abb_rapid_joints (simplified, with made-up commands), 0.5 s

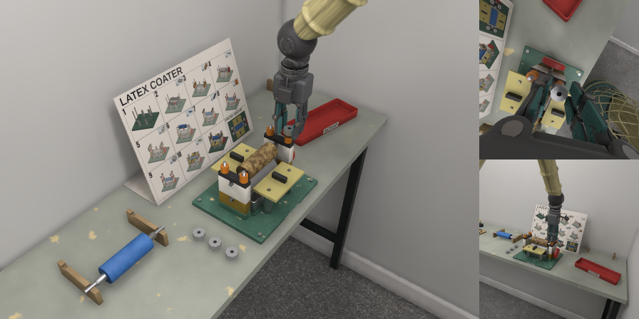R joints 153 14 -18 111 -6 -39 81, 641 -467 179, 0 0 -100, -99 15 0, 34. Torso joints 604. Base. Camera 432 397 792, 29 -72 -63, -93 -37 0
MoveAbsJ [152.8,14.2,-18.1,111.2,-6.5,-38.7,81.2], v10, fine, tool0;
g_MoveTo 33.6;
Set_torso [604.4];
Set_base [0.0,0.0,0.0];

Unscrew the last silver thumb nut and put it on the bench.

MoveAbsJ [154.3,18.9,-15.0,111.4,-15.9,-39.3,67.3], v40, fine, tool0;
g_MoveTo 0.0;
